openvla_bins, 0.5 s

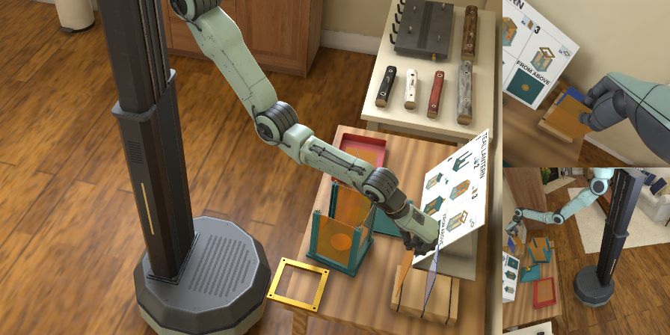R 449 218 1587, 1 71 71, 95 21 -22, 0, tips 19 45 148, 31 61 150, 9 61 150, -13 52 68. Base. Camera 1517, -1 -71 -71

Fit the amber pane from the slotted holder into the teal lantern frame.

127 111 111 128 128 128 1 128 128 128 128 128 128 128 128 128 128 128 128 128 128 128
